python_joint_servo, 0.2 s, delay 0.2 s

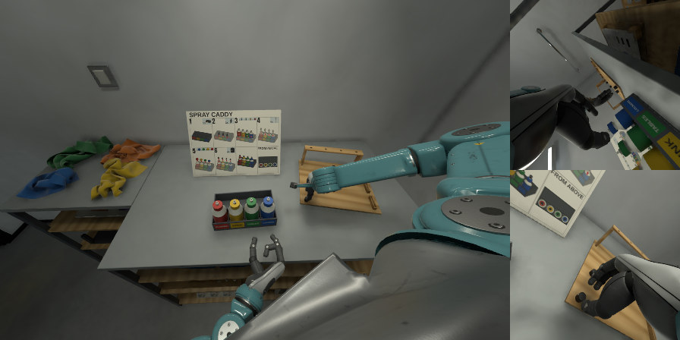R joints 59 82 -96 120 22 -68 115, 360 -457 59, 0 0 -100, 64 -77 0, 30, tips 15 24 124, 24 69 125, 7 70 126. L joints 28 11 -96 102 -63 -35 -1, 282 -182 112, 91 -40 -9, 40 92 0, 23, tips 15 -20 124, 15 -74 125, 6 -44 74. Torso joints 377. Base. Head -32 45. Camera 115 -44 616, 60 -38 -70, -54 -84 0
right.servo_j([1.024, 1.426, -1.669, 2.086, 0.388, -1.194, 2.005])
right.gripper.move(0.030)
right.move_thumb(0.015, 0.024, 0.124)
right.move_index(0.024, 0.069, 0.125)
right.move_middle(0.007, 0.070, 0.126)
left.servo_j([0.483, 0.187, -1.674, 1.776, -1.092, -0.614, -0.012])
left.gripper.move(0.023)
left.move_thumb(0.015, -0.020, 0.124)
left.move_index(0.015, -0.074, 0.125)
left.move_middle(0.006, -0.044, 0.074)
torso.move(0.377)
base.move(0.000, 0.000, 0.000)
head.move(-0.565, 0.781)

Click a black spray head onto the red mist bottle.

right.servo_j([0.967, 1.365, -1.689, 2.005, 0.326, -1.152, 2.067])
right.gripper.move(0.031)
right.move_thumb(0.014, 0.024, 0.124)
left.move_index(0.015, -0.073, 0.125)
head.move(-0.568, 0.779)
